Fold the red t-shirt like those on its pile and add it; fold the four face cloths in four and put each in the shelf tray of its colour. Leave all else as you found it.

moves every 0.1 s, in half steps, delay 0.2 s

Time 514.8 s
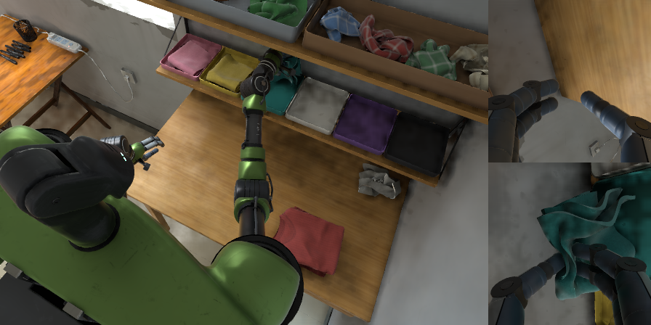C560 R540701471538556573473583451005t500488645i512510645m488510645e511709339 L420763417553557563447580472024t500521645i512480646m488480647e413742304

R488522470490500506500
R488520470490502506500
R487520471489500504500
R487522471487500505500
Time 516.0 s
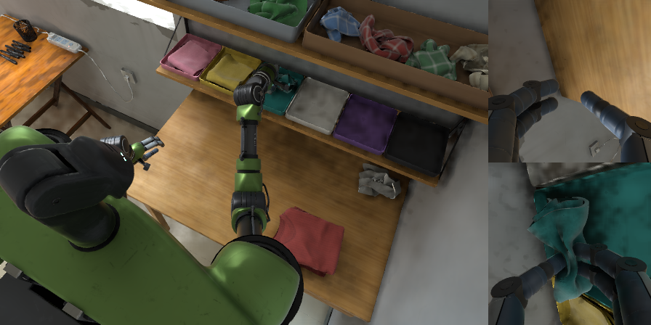C560 R533713457531574560464567435006t500488645i512511646m488510646e509716333 L420763417553557563447580472024t500521645i512480646m488480647e413742304

R487518471486500508500
R488518468486500508500
R487514473488500507500
R491510478491500504500
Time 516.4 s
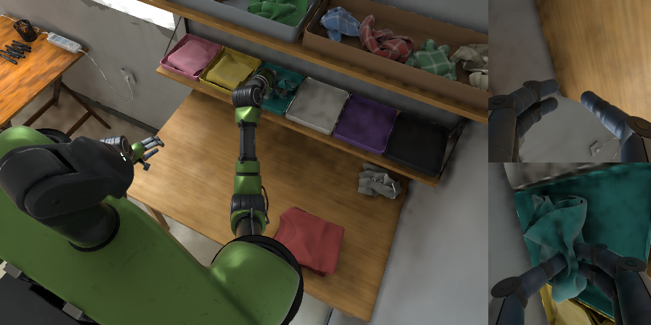C560 R530717453528579554462561430005t500489644i512512646m488511646e508718331 L420763417553557563447580472024t500521645i512480646m488480647e413742304

R495504487494500502500
hold
hold
hold
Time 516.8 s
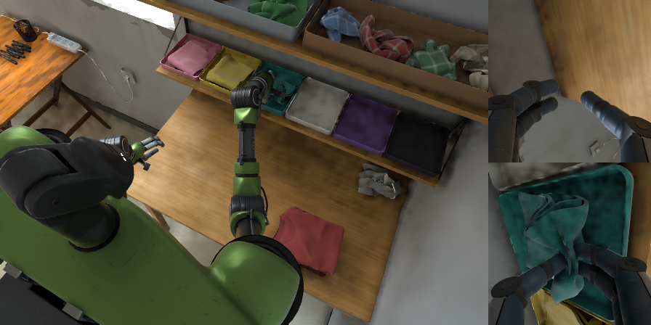C560 R529719450526583550461556427005t500489644i512512646m488511646e508718330 L420763417553557563447580472024t500521645i512480646m488480647e413742304

hold
Rt500514493i500489495m500490495
Rt500502498i500499498m500500498
Rt500489501i500510500m500511500
Rt500485502i500512501m500513501
Rt500485502i500512501m500513501
Rt500492500i500506500m500506500
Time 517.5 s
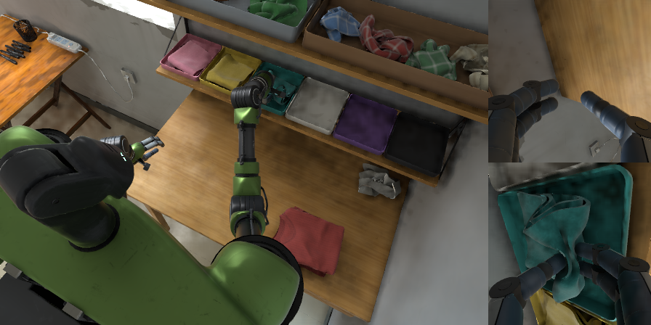C560 R529718450526583550461556427012t500486644i512515646m488515646e508718330 L420763417553557563447580472024t500521645i512480646m488480647e413742304

Rt500498500i500502500m500502500
hold
Rt500501500
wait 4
R499494492
R498488488
R495480481
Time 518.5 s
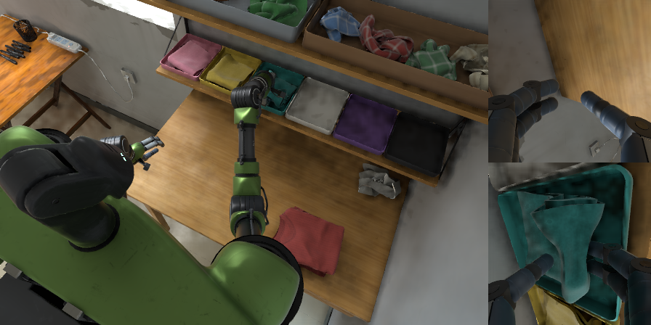C560 R529718450526583550461556427035t500473646i512526647m488525647e508718330 L420763417553557563447580472024t500521645i512480646m488480647e413742304

R492476475501502502500
R489472472
R489470472
R489470472
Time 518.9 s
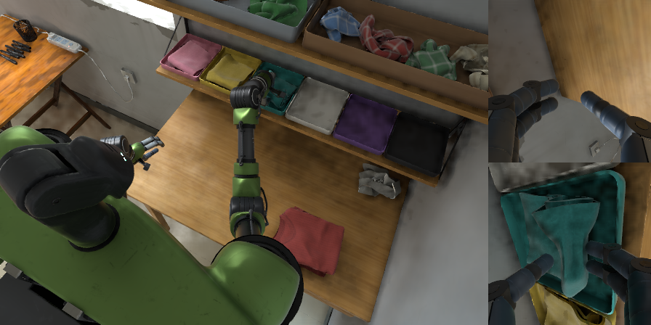C560 R528716447526583550460556427035t500473646i512526647m488525647e508719330 L420763417553557563447580472024t500521645i512480646m488480647e413742304

R489470472
R487470473
R487468473
R489472476
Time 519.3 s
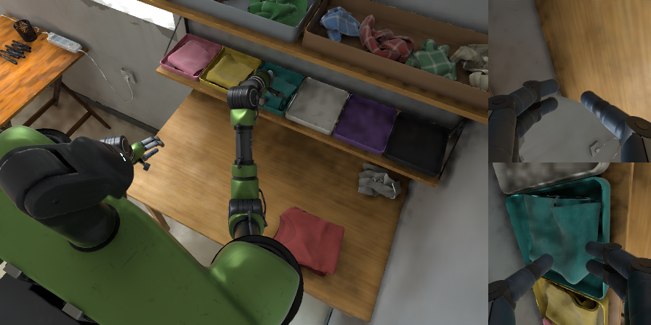C560 R526711443526583550460556428035t500473646i512526647m488525647e507720329 L420763417553557563447580472024t500521645i512480646m488480647e413742304

R493480481
R496488489
hold
R500496496
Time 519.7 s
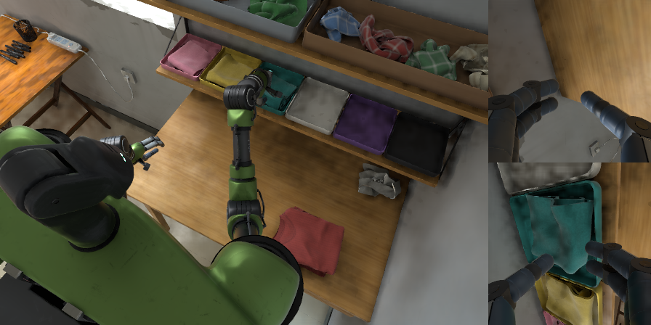C560 R524707439526583550460556428035t500473646i512526647m488525647e506720328 L420763417553557563447580472024t500521645i512480646m488480647e413742304

hold
hold
R500496496503504503500t500492500i500508500m500508500
R501496497507512506500t500483500i500516500m500517500
R499494498513520510500t500485500i500515500m500515500
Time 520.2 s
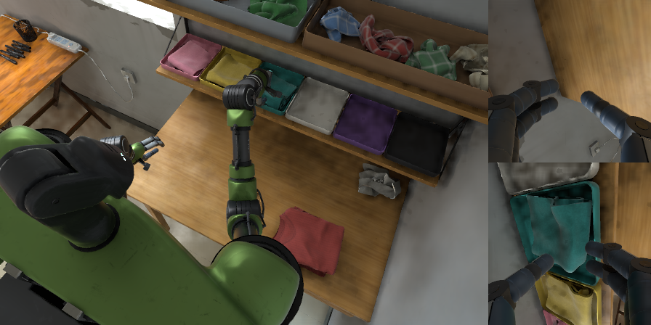C560 R523706439526583550460556428035t500473646i512526647m488525647e506720328 L420763417553557563447580472024t500521645i512480646m488480647e413742304

R499494498517526515500
R501494497518530519500
R503496497518532519500
R502496499520532518500
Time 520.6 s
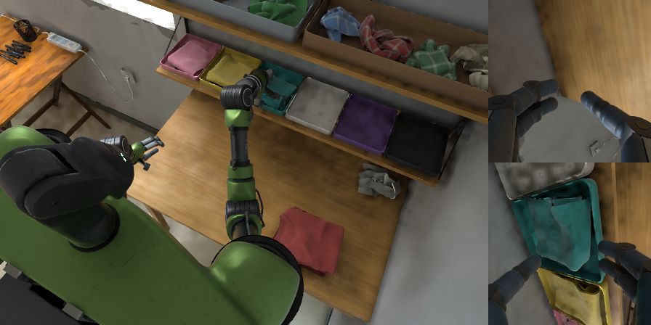C560 R523705439526581552450558435065t500458646i512540647m488540647e505720328 L420763417553557563447580472024t500521645i512480646m488480647e413742304

R502496499520532518500
R502494499520534518500
R502494499518534519500
R502496499518534519500
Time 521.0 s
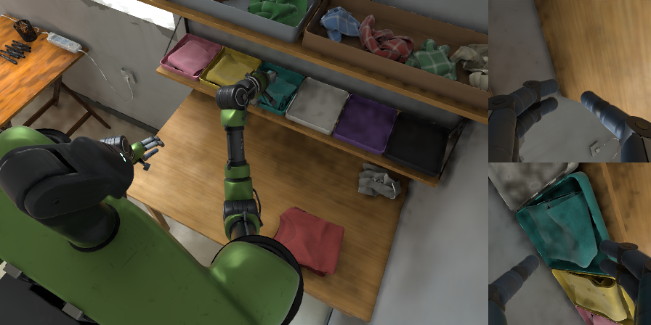C560 R524705439527578556433557453067t500457646i512542647m488541647e503720328 L420763417553557563447580472024t500521645i512480646m488480647e413742304

R502498499518532519500
R502498499519532521500
R502498499519530521500
R503498501518530523500
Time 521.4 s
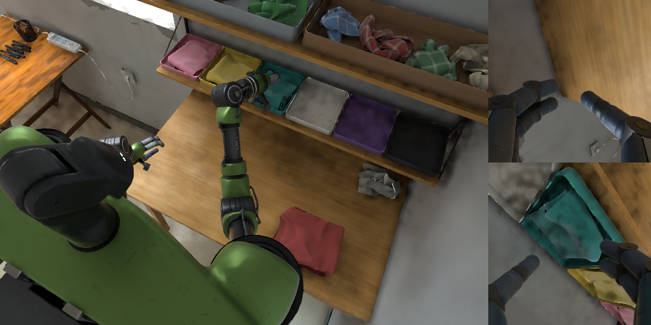C560 R524705440530575559419553473067t500457646i512542647m488541647e501718330 L420763417553557563447580472024t500521645i512480646m488480647e413742304

R504500500516530524500
R505500502516528526500
R505498502515528527500
R506498504515528528500
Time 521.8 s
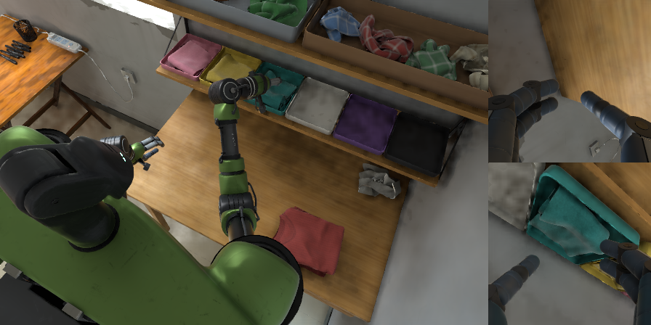C560 R524705441531573561410543494067t500457646i512542647m488541647e500716332 L420763417553557563447580472024t500521645i512480646m488480647e413742304

R507498506515528528500
R507500506515528528500
R507500508517528528500
R508502510515528527500
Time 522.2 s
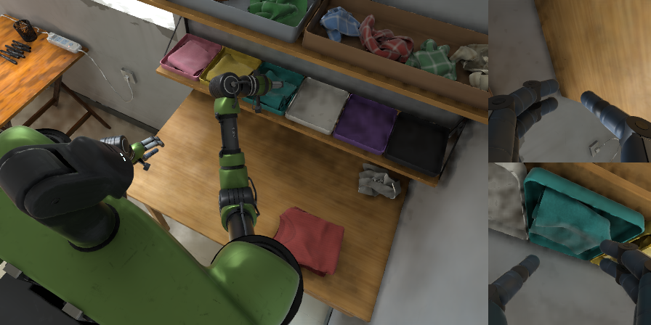C560 R525705442529572563405528513067t500457646i512542647m488541647e500713335 L420763417553557563447580472024t500521645i512480646m488480647e413742304

R509502512515528527500
R510502515515526527500
R511504517515526528500
R514506520514524525500
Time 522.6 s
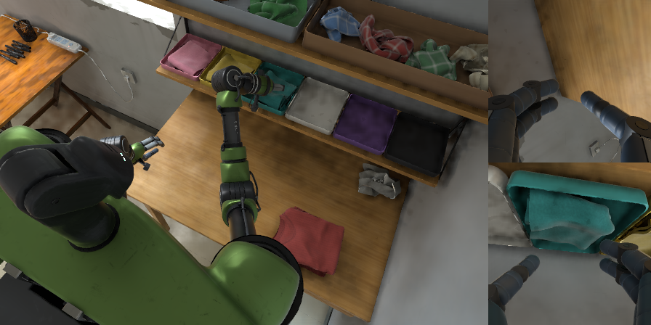C560 R526705444529571564405511530067t500457646i512542647m488541647e501710338 L420763417553557563447580472024t500521645i512480646m488480647e413742304

R516512524512520519500
R518518530507512512500
R519526531
R517524528
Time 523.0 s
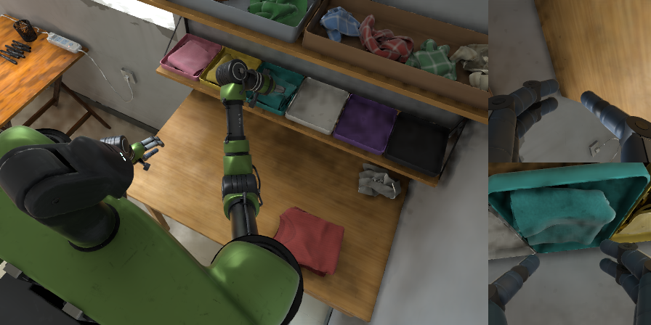C560 R528706448528570566410494544067t500457646i512542647m488541647e503706342 L420763417553557563447580472024t500521645i512480646m488480647e413742304

R514520520
R511510511
hold
hold
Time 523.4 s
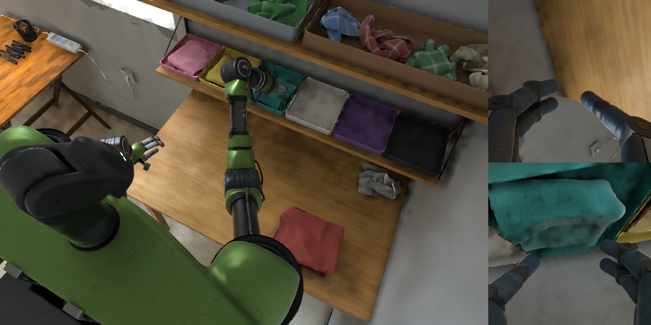C560 R531711453527570566412491546067t500457646i512542647m488541647e504702344 L420763417553557563447580472024t500521645i512480646m488480647e413742304

hold
R499500496
R499504496
R498508494
R500510494
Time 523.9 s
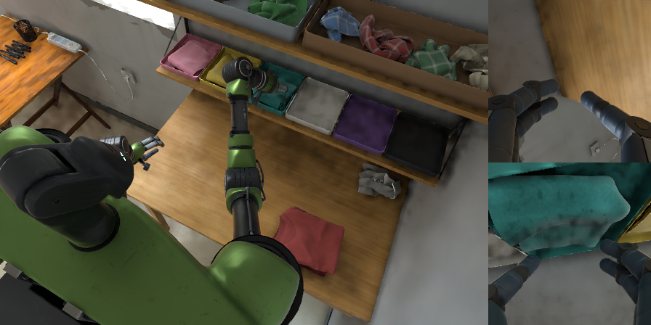C560 R531711454527569567412491546067t500457646i512542647m488541647e505702344 L420763417553557563447580472024t500521645i512480646m488480647e413742304

R500512494
R500512494
R499512492
R499512492
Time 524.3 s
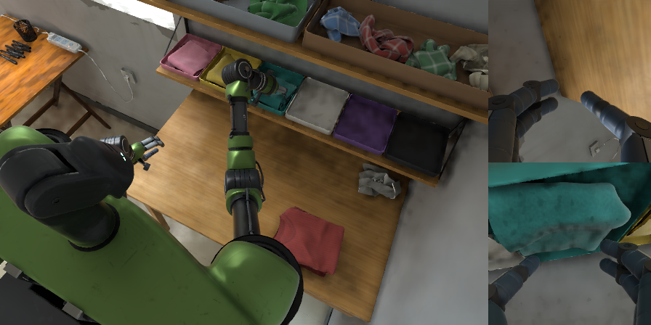C560 R531713454527569567412491546067t500457646i512542647m488541647e504703344 L420763417553557563447580472024t500521645i512480646m488480647e413742304

R499512492
R500512494
R498512494
R498512494
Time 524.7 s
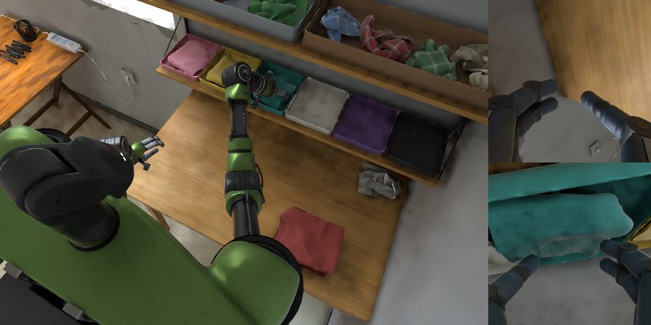C560 R531716453527569567412491546067t500457646i512542647m488541647e504704343 L420763417553557563447580472024t500521645i512480646m488480647e413742304

R497512493
R499512492
R500512494
R500512494
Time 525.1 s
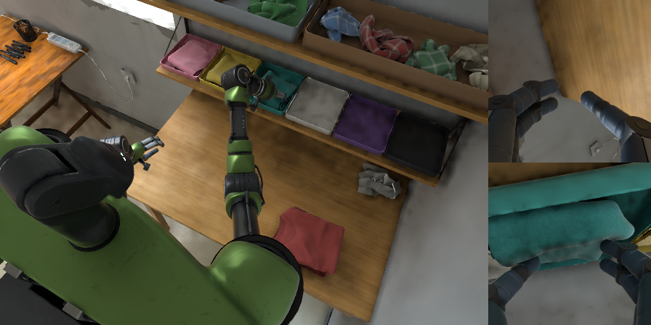C560 R530718453527569567412491546067t500457646i512542647m488541647e504706342 L420763417553557563447580472024t500521645i512480646m488480647e413742304

R498512494
R497512493
R499514492
R500514494
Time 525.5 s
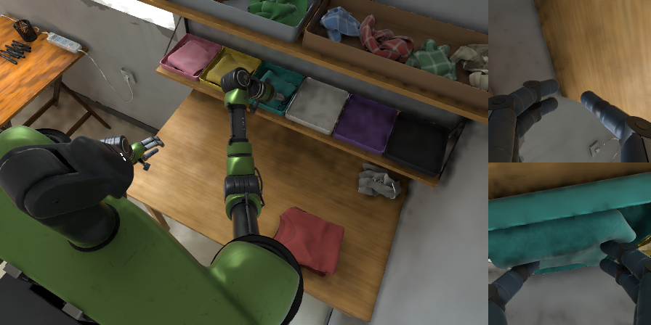C560 R530720452527569567412491546067t500457646i512542647m488541647e504707341 L420763417553557563447580472024t500521645i512480646m488480647e413742304

R500514494
R500514494500500500500
R501498497
hold
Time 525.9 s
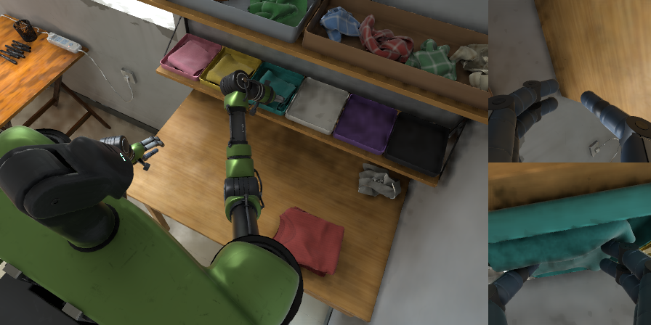C560 R529722452527569567412490546068t500457646i512542647m488541647e504708340 L420763417553557563447580472024t500521645i512480646m488480647e413742304

Rt500499500
hold
R503500497
hold
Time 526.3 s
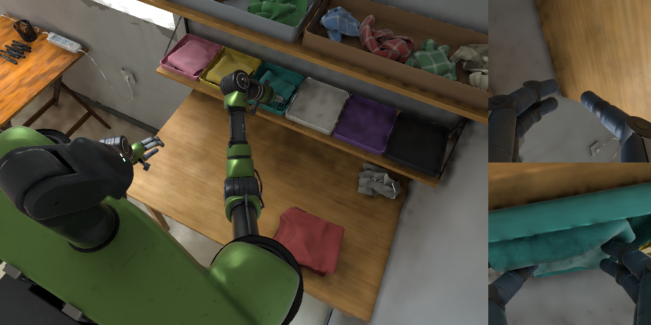C560 R529722452527569567412490546068t500457646i512542647m488541647e504708340 L420763417553557563447580472024t500521645i512480646m488480647e413742304

R503496497
R502488499i500499500
R503474501
R503458501
R503446497
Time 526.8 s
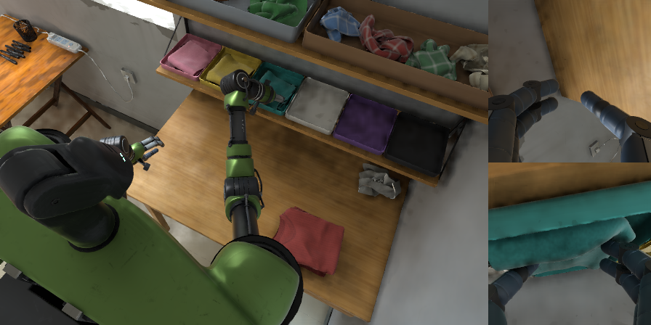C560 R529721452527569567412490546068t500457646i512542647m488541647e504708340 L420763417553557563447580472024t500521645i512480646m488480647e413742304

R500444489501502497500
R498448477502504495500
R493458464504506494500
R490470452504506494500
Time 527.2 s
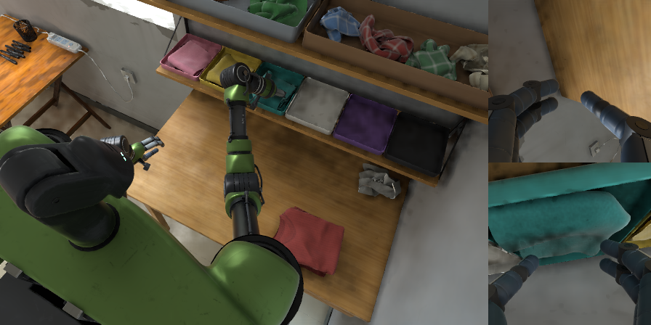C560 R530714452527569567412491546068t500457646i512542647m488541647e504705342 L420763417553557563447580472024t500521645i512480646m488480647e413742304

R489480444504506494500
R490484440504506494500
R491484439506506493500
R496486439509506496500
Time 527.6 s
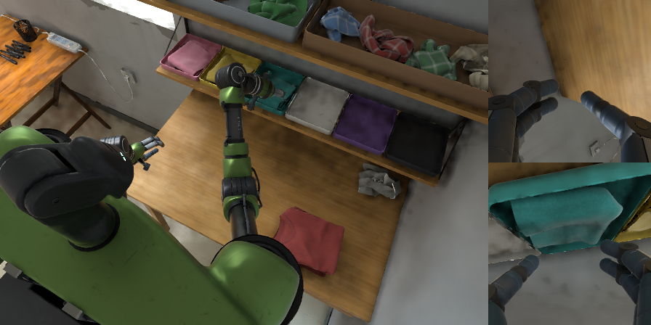C560 R528708445532567567413493548068t500457646i512542647m488541647e502708339 L420763417553557563447580472024t500521645i512480646m488480647e413742304

R498486439510506498500
R501488437513508501500
R504488438514508503500
R506492442514508503500
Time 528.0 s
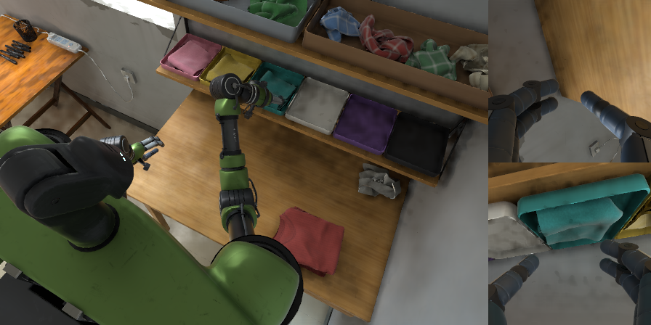C560 R527705435536563569414493551068t500457646i512542647m488541647e501715333 L420763417553557563447580472024t500521645i512480646m488480647e413742304

R507492450511506502500
R505494464509504501500
R502496478
hold
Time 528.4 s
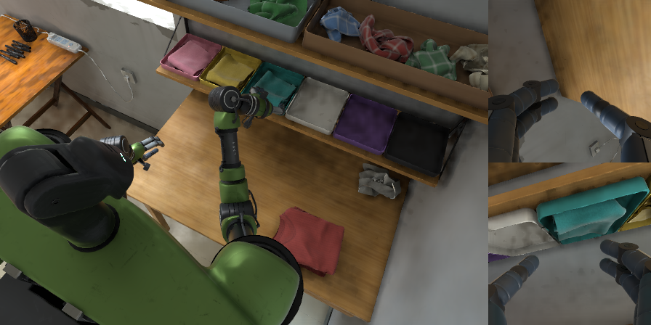C560 R528704426538558572417487554068t500457646i512542647m488541647e501721326 L420763417553557563447580472024t500521645i512480646m488480647e413742304

R500500496
hold
hold
hold
hold
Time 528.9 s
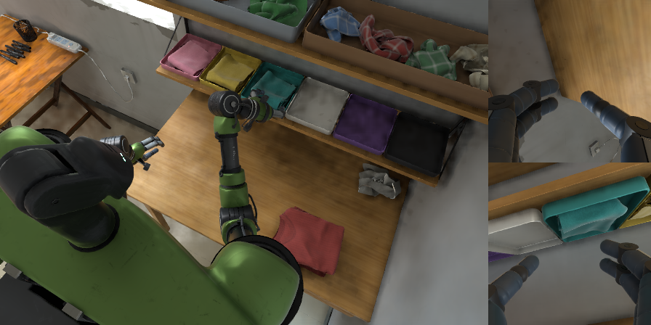C560 R528703424538556573417486554068t500457646i512542647m488541647e501723325 L420763417553557563447580472024t500521645i512480646m488480647e413742304

hold
R501500497
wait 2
R505506485506504504500t500507500i500493500m500493500
R512514470513508510500t500512500i500488500m500489500
R520528452522514517500t500501500i500499500m500499500
R527534438528518523500t500506499i500495499m500495499
R530542433532522526500t500504500i500496500m500496500
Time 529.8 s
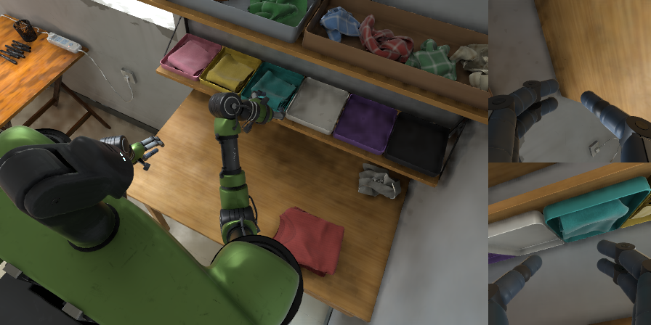C560 R528705422539555574418483555057t500462646i512536647m488536647e501724323 L420763417553557563447580472024t500521645i512480646m488480647e413742304

R532542434534522528500t500507499
R533544442534524528500t500513497i500490498m500490498
R536544450532524528500t500503500i500498500m500498500
R537544458527524532500t500498501
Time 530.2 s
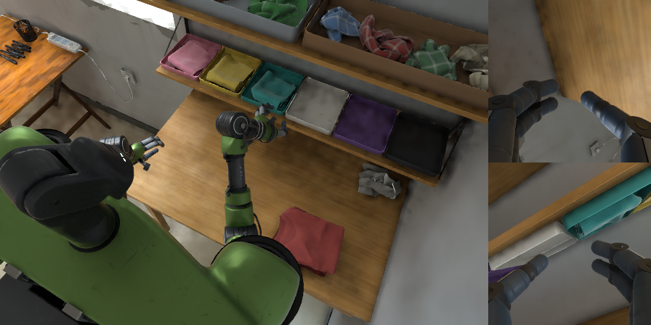C560 R533711412540547579429462559047t500468645i512531646m488532646e504732311 L420763417553557563447580472024t500521645i512480646m488480647e413742304

R537542462524524536500i500503501m500503501
R536540465523524536500
R535540467521524537500
R535542469521524537500t500499500
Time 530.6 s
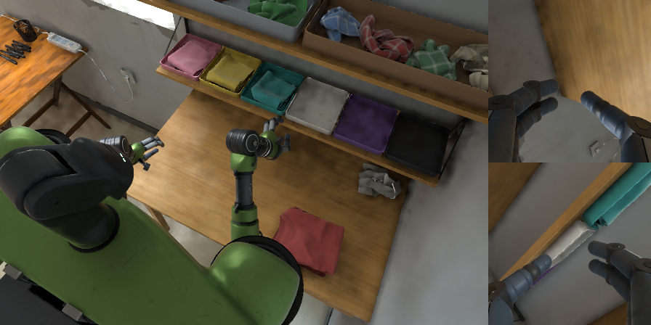C560 R539719405543541580447440559041t500470645i512529646m488529646e508736301 L420763417553557563447580472024t500521645i512480646m488480647e413742305

R533540470521522539500
R533542470521522539500
R532540471521522539500
R532542473521524537500
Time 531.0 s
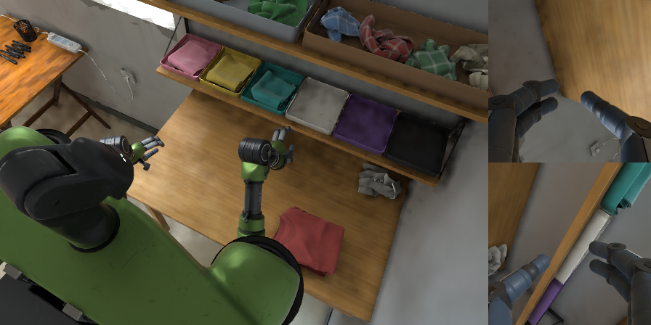C560 R545726400546540579470423556043t500469645i512529646m488530646e510739295 L420763417553557563447580472024t500521645i512480646m488480647e413742305

R532542473521524537500
R534542472521524537500
R537542473521524539500
R538544470521524539500
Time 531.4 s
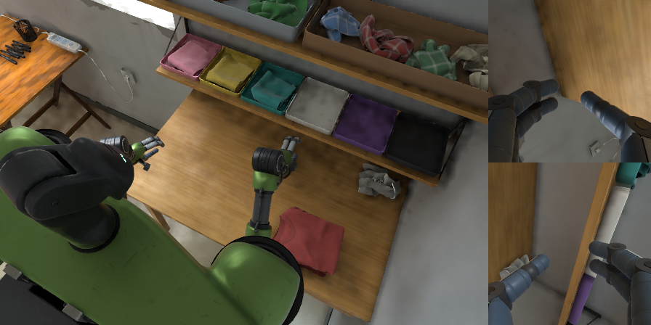C560 R551733395547541578496413548044t500469645i512529646m488530646e512740288 L420763417553557563447580472024t500521645i512480646m488480647e413742305

R540546470519526538500
R542546469516528537500
R544546470516530535500
R547548471516530535500
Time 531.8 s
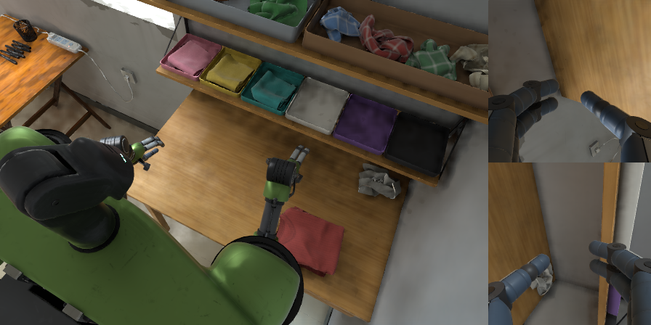C560 R557741391549543576523409536044t500469645i512529646m488530646e513742282 L420763417553557563447580472024t500521645i512480646m488480647e413742305

R549550470516530535500
R550550470516530537500
R551550472514530537500
R552550473514530537500
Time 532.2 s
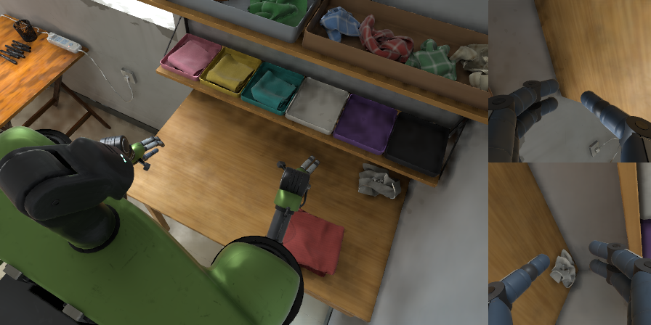C560 R565749386553547571547414522044t500469645i512529646m488530646e513742277 L420763417553557563447580472024t500521645i512480646m488480647e413742305

R552550473514530535500
R552552473516530535500
R552552473516530535500
R553552475516532535500
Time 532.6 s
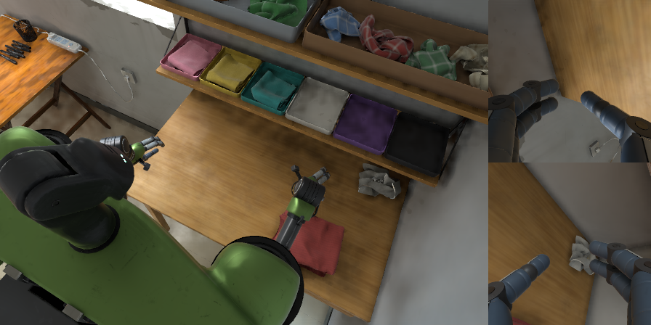C560 R574758382554553565567426505044t500469645i512529646m488530646e514742275 L420763417553557563447580472024t500521645i512480646m488480647e413742305

R553552477515534533500
R555552481512534532500
R556554485512534532500
R558554488512534532500
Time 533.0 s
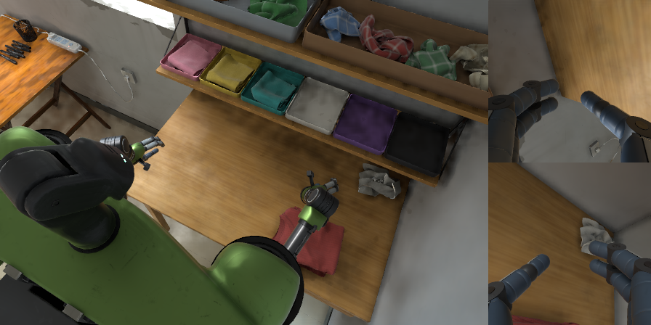C560 R583767378555558560579441485044t500469645i512529646m488530646e515742275 L420763417553557563447580472024t500521645i512480646m488480647e413742305

R558556490514536531500
R559556492514536531500
R560554494514534531500
R552546497513530527500
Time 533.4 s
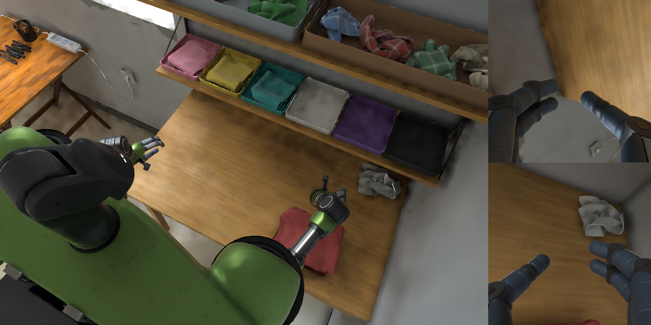C560 R593777376555565553584459464044t500469645i512529646m488530646e519742277 L420763417553557563447580472024t500521645i512480646m488480647e413742305

R540534499510522520500
R523520498505514513500
hold
hold
